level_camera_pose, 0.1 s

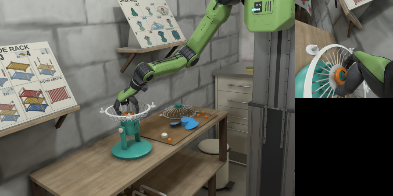R -123 409 1204, 5 96 28, -100 4 4, 68, tips 15 5 124, 24 88 125, 6 88 125, -10 40 66. Base. Camera 613, -2 27 96, 100 7 0
R469602551505596528400504504068t500500500i500500500m500500500r500500500 B500500500

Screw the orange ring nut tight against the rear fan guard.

R469602551505596528400504504058t500509500i500491500m501492500
